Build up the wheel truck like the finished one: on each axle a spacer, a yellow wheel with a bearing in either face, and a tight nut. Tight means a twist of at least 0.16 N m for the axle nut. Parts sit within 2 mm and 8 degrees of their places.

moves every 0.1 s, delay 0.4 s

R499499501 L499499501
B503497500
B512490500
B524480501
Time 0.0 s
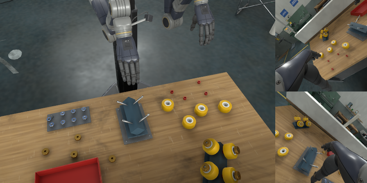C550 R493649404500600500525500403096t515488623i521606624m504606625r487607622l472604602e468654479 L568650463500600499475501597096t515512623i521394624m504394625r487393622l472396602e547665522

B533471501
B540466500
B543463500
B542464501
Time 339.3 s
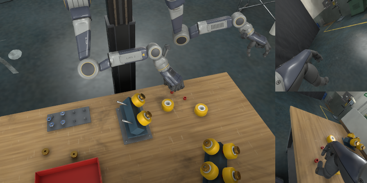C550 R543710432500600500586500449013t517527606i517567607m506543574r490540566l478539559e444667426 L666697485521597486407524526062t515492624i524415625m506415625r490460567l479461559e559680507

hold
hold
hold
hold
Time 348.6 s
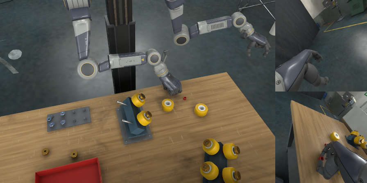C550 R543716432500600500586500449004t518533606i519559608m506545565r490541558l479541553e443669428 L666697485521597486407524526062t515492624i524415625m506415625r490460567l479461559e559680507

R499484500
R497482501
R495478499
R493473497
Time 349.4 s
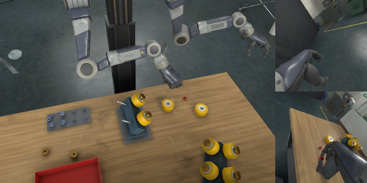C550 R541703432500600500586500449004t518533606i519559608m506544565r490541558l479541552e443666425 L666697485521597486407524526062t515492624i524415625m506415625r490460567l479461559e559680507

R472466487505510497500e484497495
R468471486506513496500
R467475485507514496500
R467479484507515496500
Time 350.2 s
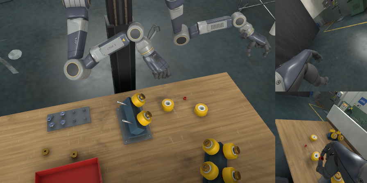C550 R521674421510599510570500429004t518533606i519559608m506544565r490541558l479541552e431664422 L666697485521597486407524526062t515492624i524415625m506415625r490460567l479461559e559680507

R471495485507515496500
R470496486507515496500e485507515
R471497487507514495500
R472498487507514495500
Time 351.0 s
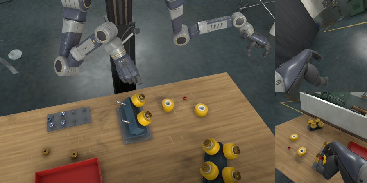C550 R496668409533592522532511406004t518533606i519559608m506544565r490541558l479541552e416673438 L666697485521597486407524526062t515492624i524415625m506415625r490460567l479461559e559680508

R476505488507515496500
R477506488507514496500e499504515
R478508488507514496500
R480510489507515496500
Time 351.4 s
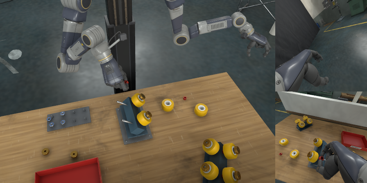C550 R484669403545586523511520403004t518533606i519559608m506544565r490541558l479541552e414677448 L666697485521597486407524526062t515492624i524415625m506415625r490460567l479461559e559680508

R481511491506514496500
R483511493505512496500
R487511494505511496500
R492511495505510497500
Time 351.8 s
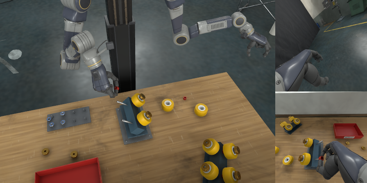C550 R476672397555581521490531405004t518533606i519559608m506544565r490541558l479541552e415679455 L666697485521597486407524526062t515492624i524415625m506415625r490460567l479461559e559680507

R496513497504509498500
R499514498502507498500
R503514500501503499500
R506512502
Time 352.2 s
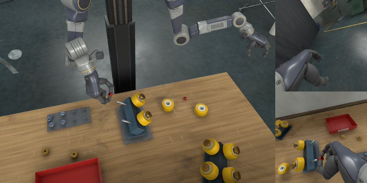C550 R470677394563575517477540411004t518533606i519559608m506544565r490541558l479541552e419681461 L666697485521597486407524526062t515492624i524415625m506415625r490460567l479461559e559680507

R506509502
R505507502
R504506502
R504504502
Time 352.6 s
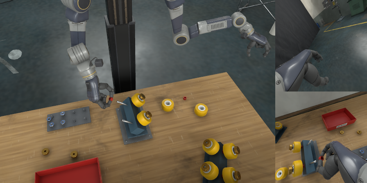C550 R472683393566574515472542414004t518533606i519559608m506544565r490541558l479541552e424683467 L666697485521597486407524526062t515492624i524415625m506415625r490460567l479461559e559680507

R502502502
hold
hold
hold
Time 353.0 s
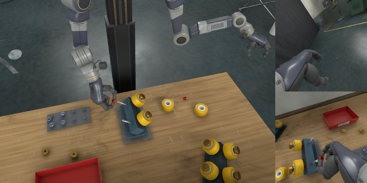C550 R474686394565574515472542414004t518533606i519559608m506544565r490541558l479541552e426683469 L666697485521597486407524526062t515492624i524415625m506415625r490460567l479461559e559680507

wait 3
R499501501
R500501502500500501500
R501501502
R501501502500500501500
R501501502500499501500
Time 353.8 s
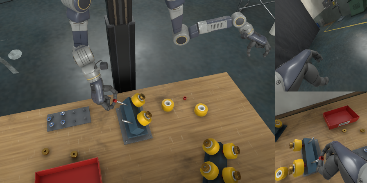C550 R475686394565574515472542414004t518533606i519559608m506544565r490541558l479541552e426683470 L666697485521597486407524526062t515492624i524415625m506415625r490460567l479461559e559680507

R501501502500499501500
R501501501500500501500
R501502501
R501502501
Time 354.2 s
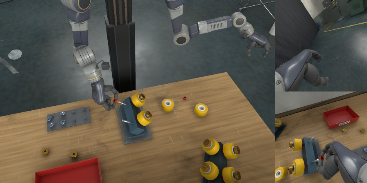C550 R476687395564575515472542414004t518533606i519559608m506544565r490541558l479541552e426683470 L666697485521597486407524526062t515492624i524415625m506415625r490460567l479461559e559680507

R501502501t501502499i501495497r500501500
R502502502
R502503502
R503504502
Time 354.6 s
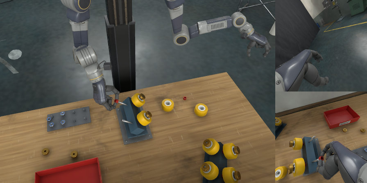C550 R476688395563576515471541414004t518533606i519559608m506544565r490541558l479541552e426683470 L666697485521597486407524526062t515492624i524415625m506415625r490460567l479461559e559680507

R503505502
R504505502
R504504502
R502502502
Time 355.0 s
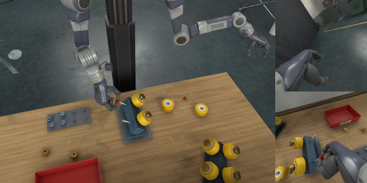C550 R478690395563576515471541414004t519533606i519559608m506544565r490542558l479541552e428683471 L666697485521597486407524526062t515492624i524415625m506415625r490460567l479461559e559680507

R499501501
hold
hold
hold
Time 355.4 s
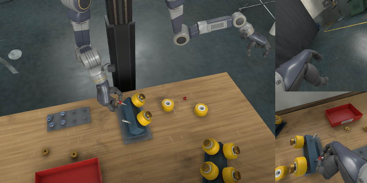C550 R480691396563576515471541414004t519533606i519559608m506544565r490542558l479541552e429684473 L666697485521597486407524526062t515492624i524415625m506415625r490460567l479461559e559680507

Rt500501500i500497499
Rt500499500i500499500
Rt500498500i500502500
Rt500497500i500503500
Rt500496500i500504499
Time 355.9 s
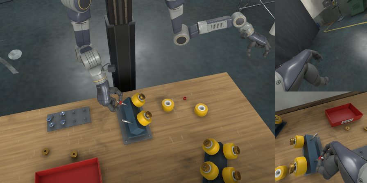C550 R480692396563576515471541414004t519533606i519559608m506544565r490542558l479541552e429684473 L666697485521597486407524526062t515492624i524415625m506415625r490460567l479461559e559680507

Rt499493501i499508500m500500502r500500502l500500502
Rt499496500i499507500m500499505r500500503l500499504
Rt499498499m500500506r500500504
Rt499500499m500500506r500500503l500500503
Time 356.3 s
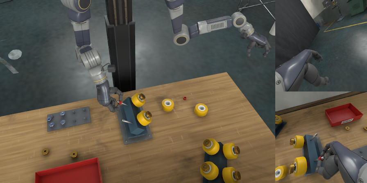C550 R480692396563576515471541414008t519530607i519561608m506544565r490542558l479541552e429684473 L666697485521597486407524526062t515492624i524415625m506415625r490460567l479461559e559680507

Rm500500505l500500502
Rr500500502
Rl500500502
Rr500500502
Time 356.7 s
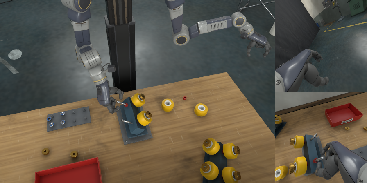C550 R480692396563576515471541414016t518525607i518568608m506544570r490542561l478540556e429684473 L666697485521597486407524526062t515492624i524415625m506415625r490460567l479461559e559680507

Rr500499501
Rr500499501l501499501
R497497500r500498502
R494494500r500499501
R490491499r500499501
R486487498
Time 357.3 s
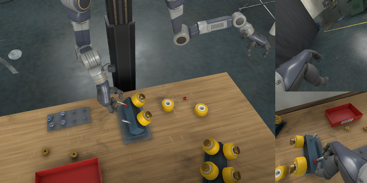C550 R480692396563576515471541414016t517525606i518569608m506544574r490542564l478540559e429684473 L666697485521597486407524526062t515492624i524415625m506415625r490460567l479461559e559680507

R485483498e484498484
R487479497499499500500
R494479499498496501500
R504481502497492503500
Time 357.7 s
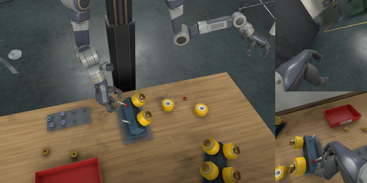C550 R477689395563576515471541414016t517525606i518569608m506544574r490540566l479539560e428683472 L666697485521597486407524526062t515492624i524415625m506415625r490460567l479461559e559680507

R512483504495489504500
R517484506494487504500
R521486508494485504500
R524488508493485505500
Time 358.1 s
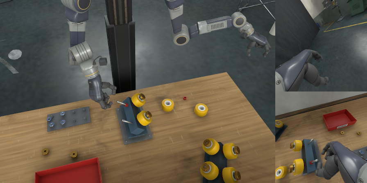C550 R473680394561577516474539412016t517525606i518569608m506544574r490540566l479539560e419681460 L666697485521597486407524526062t515492624i524415625m506415625r490460567l479461559e559680507

R526489509493485505500
R527490510493485504500e498488471
R529492510493485504500
R530494510493485504500
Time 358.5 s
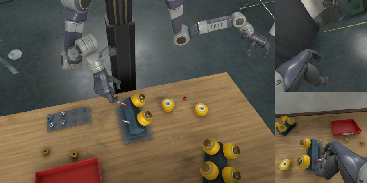C550 R481674397552583521491529405016t517525606i518569608m506544574r490540566l479539560e415678449 L666697485521597486407524526062t515492624i524415625m506415625r490460567l479461559e559680507

R530496511493485505500
R530497511493485505500
R531498511493485504500
R531498512493485504500e516485478
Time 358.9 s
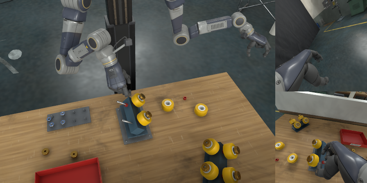C550 R492670401541588522509520402016t517525606i518569608m506544574r490540566l479539560e415673439 L666697485521597486407524526062t515492624i524415625m506415625r490460567l479461559e559680507

R531500512493485504500
R534502512493485504500
R536504512493485505500
R536505512493486505500e527485483
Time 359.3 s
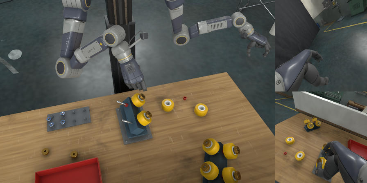C550 R508669406528594520533510406016t517525606i518569608m506544574r490540566l479539560e424666425 L666697485521597486407524526062t515492624i524415625m506415625r490460567l479461559e559680507

R536507512493486504500
R536510512493485504500
R535513514493485504500
R535517516493485504500e527489496
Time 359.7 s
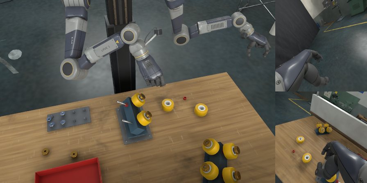C550 R521671410517597516552505414016t517525606i518569608m506544574r490540566l479539560e432661419 L666697485521597486407524526062t515492624i524415625m506415625r490460567l479461559e559680507

R535522515493486504500
R533529513494487503500
R528534510496490502500
R521537507
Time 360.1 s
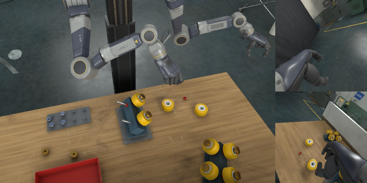C550 R539676416505600507571501430016t517525606i518569608m506544574r490540566l479539560e448654414 L666697485521597486407524526062t515492624i524415625m506415625r490460567l479461559e559680507

R515537505e509507510
R510535503
R506530501
R502526502
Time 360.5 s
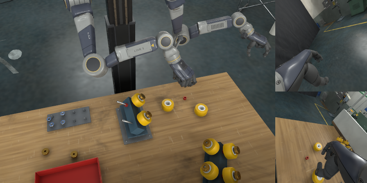C550 R554690420499600500582501443016t517525606i518569608m506544574r490540566l479539560e457654417 L666697485521597486407524526062t515492624i524415625m506415625r490460567l479461559e559680507

R500521501
R499518501
R499514501499500500500
R498512501
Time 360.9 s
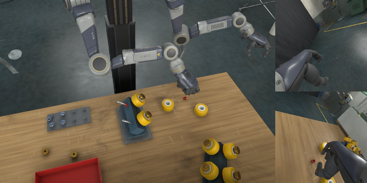C550 R558703421499600500582500443016t517525606i518569608m506544574r490540566l479539560e459657420 L666697485521597486407524526062t515492624i524415625m506415625r490460567l479461559e559680507

R498510500
R498507500e500500499
R499505500
R499505499
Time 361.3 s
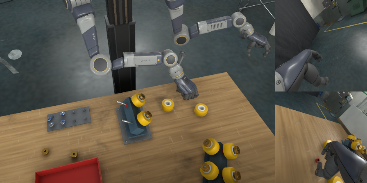C550 R559711422500600500582500443016t517525606i518569608m506544574r490540566l479539560e459659423 L666697485521597486407524526062t515492624i524415625m506415625r490460567l479461559e559680507

R499504500
hold
hold
hold
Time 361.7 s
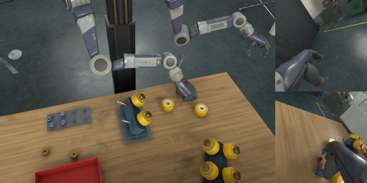C550 R558715421499600499582500443016t517525606i518569608m506544574r490540566l479539560e459660423 L666697485521597486407524526062t515492624i524415625m506415625r490460567l479461559e559680507

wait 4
R498501501
R498502500
R498502500
hold
R498501501
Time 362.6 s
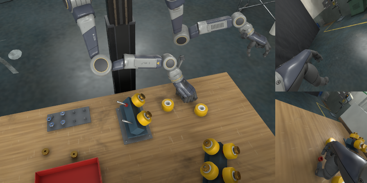C550 R558717421500600499582500443016t517525606i518569608m506544574r490540566l479539560e458660423 L666697485521597486407524526062t515492624i524415625m506415625r490460567l479461559e559680507

R498501500
hold
R499500501
hold
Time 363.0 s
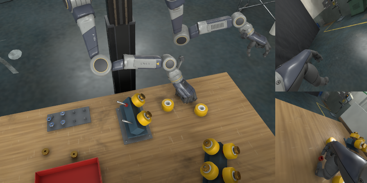C550 R558718421500600499582500443016t517525606i518569608m506544574r490540566l479539560e458661424 L666697485521597486407524526062t515492624i524415625m506415625r490460567l479461559e559680507

hold
Rt500504500i500496500
Rt500505500i500495500
Ri500495500
Rt500503500i500495500
Ri500495500
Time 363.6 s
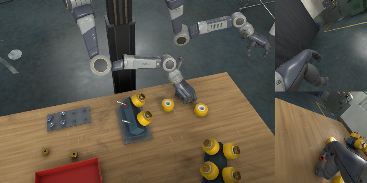C550 R558718421500600499582500443016t517525606i518569608m506544574r490540566l479539560e458661424 L666697485521597486407524526062t515492624i524415625m506415625r490460567l479461559e559680507

Rt500502500i501495500
Rt500502500i501495500
Rt500501500i500499500
Rt500501499i500498499r500500499l500500499
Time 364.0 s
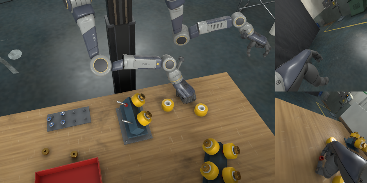C550 R558718421500600499582500443008t517530606i518563608m506544574r490540566l479539560e458661424 L666697485521597486407524526062t515492624i524415625m506415625r490460567l479461559e559680507

Rt501503498i501497498m500500497r500500497l500500497
Ri501497498
Rt501504499i501495498m500500497r500500497
Rt500503499m500500497r500500497l501501498
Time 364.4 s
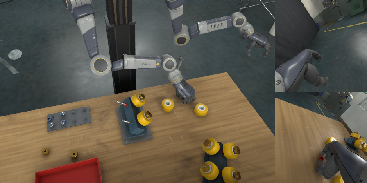C550 R558718421500600499582500443005t517531607i518559608m506544574r490540566l479539560e458661424 L666697485521597486407524526062t515492624i524415625m506415625r490460567l479461559e559680507

Rm500500497l501501498
Rm500500497r500500497l500501498
hold
Rm500500497r500501498l500500498
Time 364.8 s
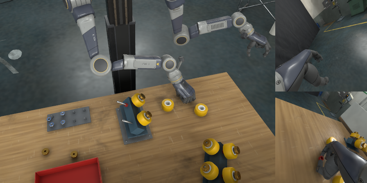C550 R558718421499600499582500443004t518532606i519559608m506544571r490540563l479539557e458661424 L666697485521597486407524526062t515492624i524415625m506415625r490460567l479461559e559680507

R499499500
R499495500
R499491501m500501499r499501499l500501499
R498489501
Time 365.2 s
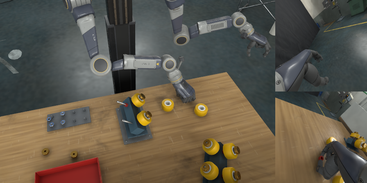C550 R558718421500600499582500443003t518533606i519559608m506544567r490540559l479540554e458661424 L666697485521597486407524526062t515492624i524415625m506415625r490460567l479461559e559680507

R498488501
R499487501
R499486500
R499485500
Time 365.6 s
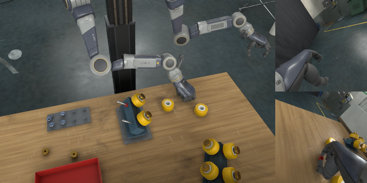C550 R558716421500600499582500443004t518533606i519559608m506544565r490541558l479541553e458661423 L666697485521597486407524526062t515492624i524415625m506415625r490460567l479461559e559680507

R499482500
R497478498e500491492
R495475497
R491472495
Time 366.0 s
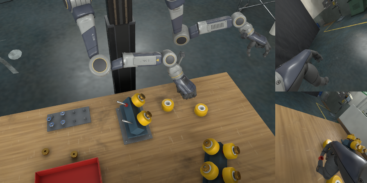C550 R558709421500600499582500443004t518533606i519559608m506545565r490541558l478541552e458659422 L666697485521597486407524526062t515492624i524415625m506415625r490460567l479461559e559680507

R487468494
R481467491501502499500
R476467489503505498500e483494489
R471468485504508497500
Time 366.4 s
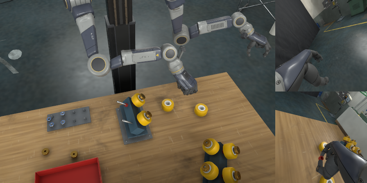C550 R556698419500600499582500443004t518533606i519559608m506545565r490541558l478541552e457656419 L666697485521597486407524526062t515492624i524415625m506415625r490460567l479461559e559680507

R467470483506511497500
R465474482507513496500
R464477480507514495500
R464482480508514495500e473506502
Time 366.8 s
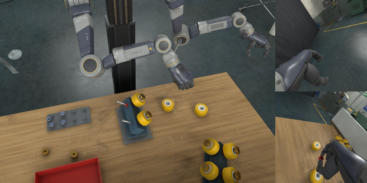C550 R546684414503600502578499437004t518533606i519559608m506545565r490541558l478541552e449654414 L666697485521597486407524526062t515492624i524415625m506415625r490460567l479461559e559680507

R465487480508514495500
R466490480507515495500
R467492482507515495500
R467493482507514495500e478507510
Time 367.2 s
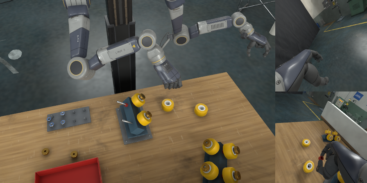C550 R531674406512598512563502423004t518533606i519559608m506545565r490541558l478541552e437657415 L666697485521597486407524526062t515492624i524415625m506415625r490460567l479461559e559680508

R466495482507514495500
R467497482508514495500
R469498482508514495500
R470499482507514496500
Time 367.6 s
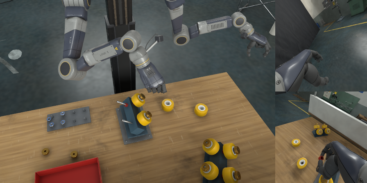C550 R519670398523596518547506412004t518533606i519559608m506545565r490541558l478541552e429661418 L666697485521597486407524526062t515492624i524415625m506415625r490460567l479461559e559680508

R470500483507514496500
R470501483507515495500e487507513
R470502483507515495500
R471504484507514495500
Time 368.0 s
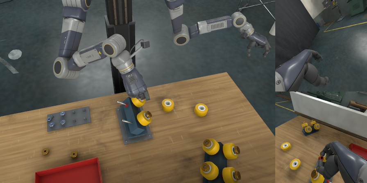C550 R505669390535591523527513405004t518533606i519559608m506545565r490541558l478541552e420665424 L666697485521597486407524526062t515492624i524415625m506415625r490460567l479461559e559680508

R472506484507514495500
R473508484507514495500
R474509485507514495500
R478510487506513495500
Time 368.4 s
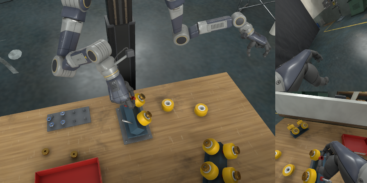C550 R492670381548584523505524403004t518533606i519559608m506545565r490541558l478541552e415669432 L666697485521597486407524526062t515492624i524415625m506415625r490460567l479461559e559680507

R482509489506512496500e497504508
R486511491505511496500
R488512492504510497500
R493514495504508498500
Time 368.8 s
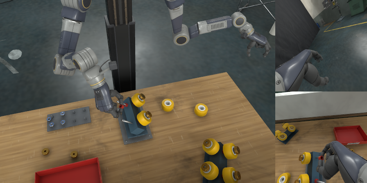C550 R481674374560577521487535407004t518533606i519559608m506545565r490541558l478541552e413672437 L666697485521597486407524526062t515492624i524415625m506415625r490460567l479461559e559680507

R497514497503506498500
R502513499
R506511500
R507509502
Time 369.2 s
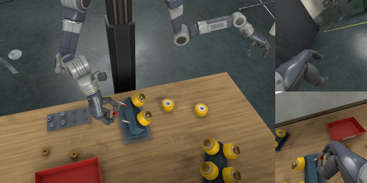C550 R477678371566573517476542412004t518533606i519559608m506545565r490541558l478541552e413673440 L666697485521597486407524526062t515492624i524415625m506415625r490460567l479461559e559680507

R506507503
R506506502
R505505502
R502503502
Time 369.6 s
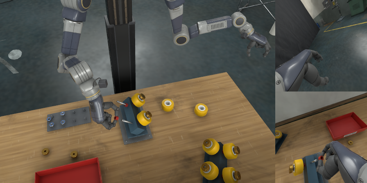C550 R479684370567572516474544414004t518533606i519559608m506545565r490541558l478541552e415675443 L666697485521597486407524526062t515492624i524415625m506415625r490460567l479461559e559680507

hold
hold
hold
hold
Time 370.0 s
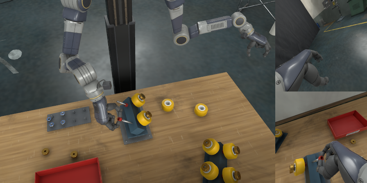C550 R481687371567572516474544414004t518533606i519559608m506545565r490541558l478541552e416676444 L666697485521597486407524526062t515492624i524415625m506415625r490460567l479461559e559680507

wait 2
R499500501
R500501501499501500500
R500502501
R500502501
R500502501499501501500
R500502501
R501501502
